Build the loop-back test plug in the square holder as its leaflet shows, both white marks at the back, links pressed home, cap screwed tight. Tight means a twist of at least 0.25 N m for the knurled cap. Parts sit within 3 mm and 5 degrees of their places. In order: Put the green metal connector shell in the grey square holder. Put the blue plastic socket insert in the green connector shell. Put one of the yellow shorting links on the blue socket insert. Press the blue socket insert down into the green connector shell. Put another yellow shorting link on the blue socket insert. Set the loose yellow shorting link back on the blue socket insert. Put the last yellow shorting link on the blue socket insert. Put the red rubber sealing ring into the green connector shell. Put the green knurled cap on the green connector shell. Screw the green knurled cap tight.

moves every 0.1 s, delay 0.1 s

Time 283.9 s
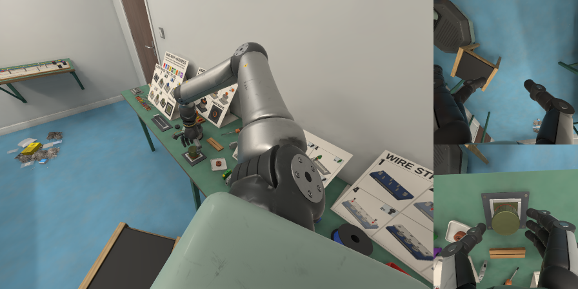C543 R466645400500600500434500575072t500455645i523544646m500544647r477543647e521533368 L329607192502600503404503473066t500542641i523398629m500458643r477398629e388524150 E437543

R501459499
R501463500
R502472500
R501483500
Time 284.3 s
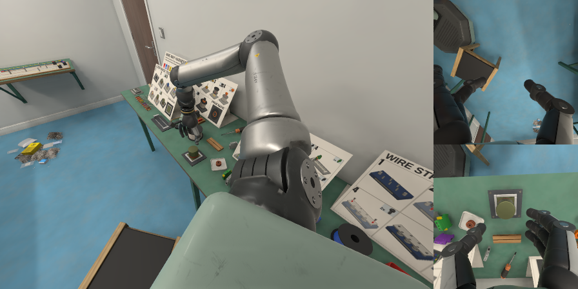C543 R466628400500600500434500575072t500455645i523544646m500544647r477544647e526527366 L329607192502600503404503473066t500542641i523398629m500458643r477398629e388525151 E437543

hold
hold
hold
hold
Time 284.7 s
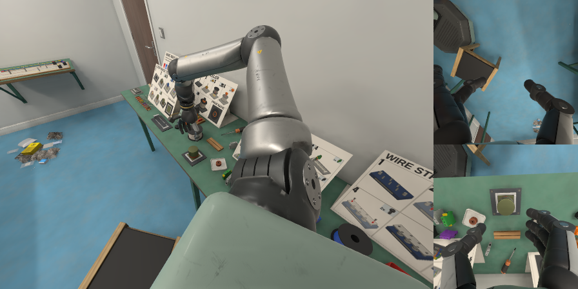C543 R466624401500600500434501575072t500455645i523544646m500544647r477544647e526525365 L329607192502600503404503473066t500542641i523398629m500458643r477398629e388525151 E437543

hold
hold
hold
hold
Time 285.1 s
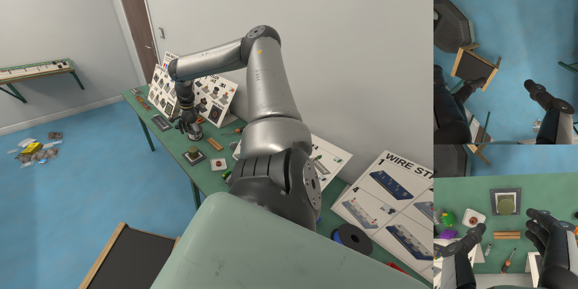C543 R466624401500600500434501575072t500455645i523544646m500544647r477544647e526525365 L329607192502600503404503473066t500542641i523398629m500458643r477398629e388525151 E437543

hold
hold
hold
